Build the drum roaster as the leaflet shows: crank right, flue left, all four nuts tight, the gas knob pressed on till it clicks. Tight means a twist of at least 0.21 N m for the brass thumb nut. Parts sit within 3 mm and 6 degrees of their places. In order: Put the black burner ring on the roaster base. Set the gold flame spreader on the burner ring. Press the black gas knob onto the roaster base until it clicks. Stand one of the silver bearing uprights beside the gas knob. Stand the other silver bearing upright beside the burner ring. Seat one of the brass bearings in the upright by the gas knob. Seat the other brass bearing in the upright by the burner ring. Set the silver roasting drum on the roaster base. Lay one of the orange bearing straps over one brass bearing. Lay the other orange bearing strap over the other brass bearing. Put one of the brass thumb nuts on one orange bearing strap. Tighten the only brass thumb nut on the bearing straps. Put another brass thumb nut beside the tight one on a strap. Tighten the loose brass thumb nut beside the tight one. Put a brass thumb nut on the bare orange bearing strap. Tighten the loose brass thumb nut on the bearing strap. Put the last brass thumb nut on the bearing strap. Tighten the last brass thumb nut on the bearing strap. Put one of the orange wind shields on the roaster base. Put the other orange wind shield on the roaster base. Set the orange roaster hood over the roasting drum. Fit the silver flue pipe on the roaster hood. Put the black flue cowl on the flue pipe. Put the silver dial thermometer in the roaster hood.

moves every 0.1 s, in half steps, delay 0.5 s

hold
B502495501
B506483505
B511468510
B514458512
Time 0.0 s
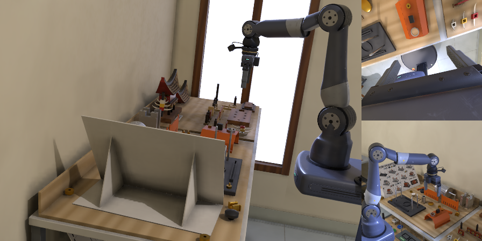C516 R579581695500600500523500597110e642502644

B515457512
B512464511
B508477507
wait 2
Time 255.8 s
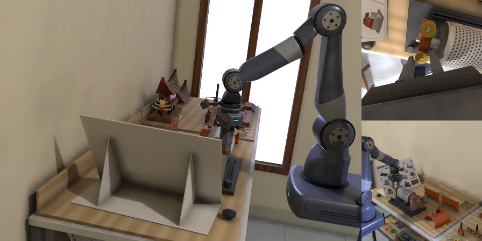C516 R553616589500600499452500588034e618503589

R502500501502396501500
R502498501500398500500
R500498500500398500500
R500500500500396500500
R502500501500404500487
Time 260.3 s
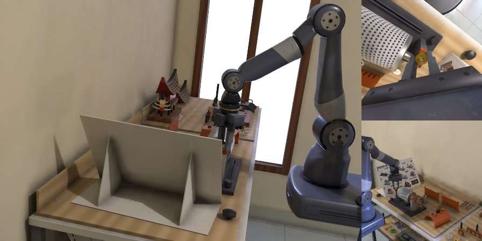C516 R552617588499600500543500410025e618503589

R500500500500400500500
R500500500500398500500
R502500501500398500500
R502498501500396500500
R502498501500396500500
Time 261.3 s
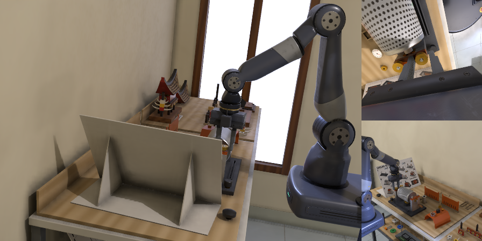C516 R553616588500600500600500492034e618503589

R502500501500396500500
R500498500500398500500
R500498500500398500500
R500500500502398501500
R502500501502396501500
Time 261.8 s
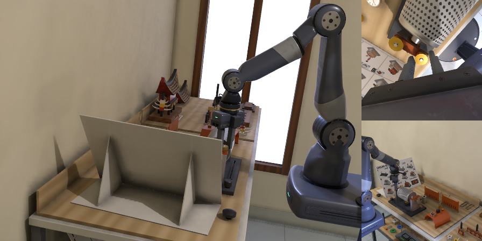C516 R553617588500600499562501578034e618503589

R502500501500396500500
R502500501500396500500
R502500501500398500500
R502498501500396500500
R500498500500396500500
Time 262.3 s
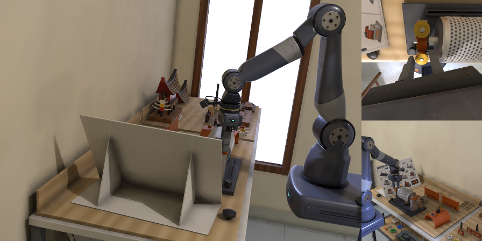C516 R553617588500600500470500595034e618503589

R500500500500396500500
R502500501500396500500
R502498501499398502500
R502498501499398502500
R502500501502396501500
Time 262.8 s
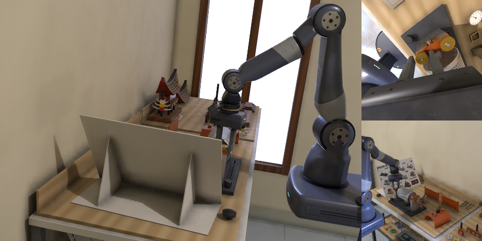C516 R552617589500600500404500528034e618503589

R502500501502402501487
R502498501500440500500
hold
hold
hold
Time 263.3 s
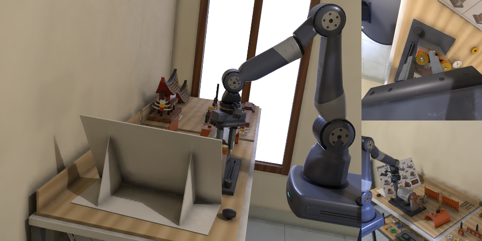C516 R552617588500600500424500435034e618503589

R502500501500502500494
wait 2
R500500503500516500490
R502500504500530500500
R500500503500536500500
R502500501500538500500
R502500501500538500500
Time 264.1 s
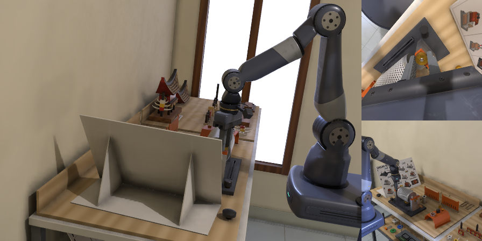C516 R552617588500600500443500418026e618503589

R500500503500542500500
R500500503500568500500
R500500503500594500500
R500500503498606499500
R502500501498610499500
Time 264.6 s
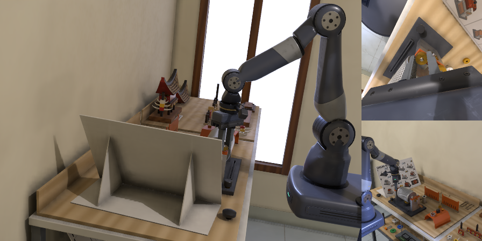C516 R552617588500600500422500437025e618503589

R502500501500610500500
R502498501500610500500
R502498501498610499500
R500498503498610499500
R500498503498610499500
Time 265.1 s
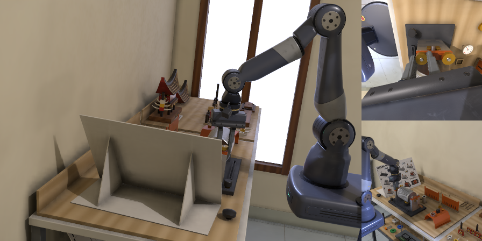C516 R552617588500600500400500510025e618503589

R500498503498610499500
R500498503498608499500
R500498503500604500500
R502498501500588500500
R502498501500568500500
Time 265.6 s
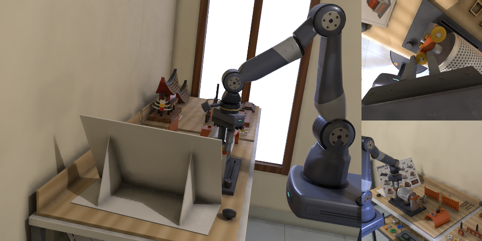C516 R552617589500600500458500591025e617503589

R500498503500560500500
R502500501500498500500
hold
hold
hold
